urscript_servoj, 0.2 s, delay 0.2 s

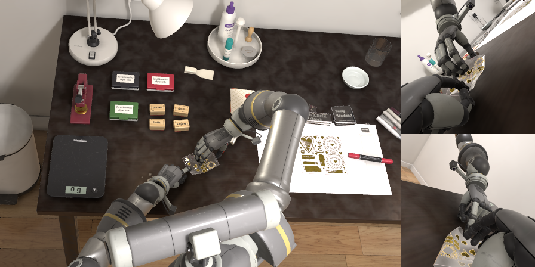R joints -43 116 0 76 19 67 39, 489 -439 782, 2 33 -95, 27 91 32, 48, tips 13 9 105, 17 71 106, 3 69 105, -11 69 102, -23 70 92. L joints 74 -7 -88 71 51 -24 -1, 512 -326 747, 6 -38 -92, -16 91 -38, 0, tips 27 -65 80, 24 -92 102, 5 -33 54, -8 -32 50, -18 -32 46. Torso joints 166. Camera -20 426 2360, 31 -48 -82, -72 -68 12
servoj([-0.7497, 2.0217, 0.0057, 1.3246, 0.3309, 1.1707, 0.6756]) # right
rq_move(103) # right
set_thumb([0.013, 0.009, 0.105]) # right
set_index([0.017, 0.071, 0.106]) # right
set_middle([0.003, 0.069, 0.105]) # right
set_ring([-0.011, 0.069, 0.102]) # right
set_little([-0.023, 0.070, 0.092]) # right
servoj([1.2873, -0.1232, -1.5378, 1.2360, 0.8816, -0.4175, -0.0167]) # left
rq_move(255) # left
set_thumb([0.027, -0.065, 0.080]) # left
set_index([0.024, -0.092, 0.102]) # left
set_middle([0.005, -0.033, 0.054]) # left
set_ring([-0.008, -0.032, 0.050]) # left
set_little([-0.018, -0.032, 0.046]) # left
set_torso([0.166])

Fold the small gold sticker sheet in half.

servoj([-0.7149, 2.0347, -0.0215, 1.3633, 0.3178, 1.1128, 0.6862]) # right
rq_move(130) # right
set_thumb([0.013, 0.015, 0.105]) # right
set_index([0.017, 0.067, 0.106]) # right
set_middle([0.003, 0.065, 0.105]) # right
set_ring([-0.011, 0.062, 0.102]) # right
set_little([-0.023, 0.064, 0.092]) # right
servoj([1.2887, -0.1262, -1.5404, 1.2303, 0.8819, -0.4233, -0.0173]) # left
set_thumb([0.027, -0.066, 0.079]) # left
set_index([0.023, -0.087, 0.104]) # left
set_middle([0.004, -0.033, 0.054]) # left
set_ring([-0.008, -0.032, 0.049]) # left
set_little([-0.019, -0.031, 0.046]) # left
